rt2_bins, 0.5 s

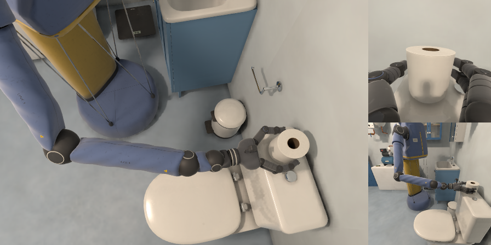R 984 -8 870, 71 70 0, 70 -71 0, 101, tips 0 -62 177, 15 62 178, -15 61 178. Camera 807 -406 1791, -18 28 -94, 83 55 1

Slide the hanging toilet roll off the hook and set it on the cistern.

0 128 127 122 128 128 128 111 128 128 128 128 128 128 128 128 128
